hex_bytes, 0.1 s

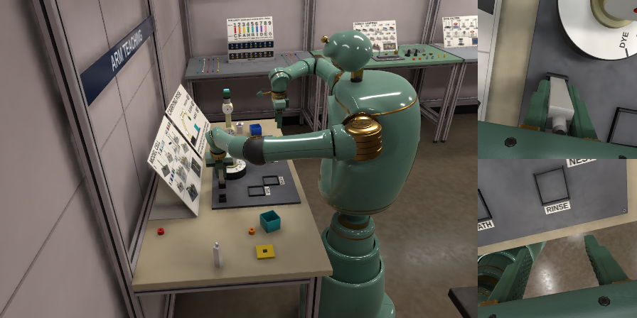R 150 671 1500, -1 100 0, -4 0 100, 63. L -112 802 1276, 0 97 26, 100 -1 4, 20. Base. Camera 1727, -2 50 87, 100 5 0

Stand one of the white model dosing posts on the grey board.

8008008008008008006E880D7FC801800800800E91800800800
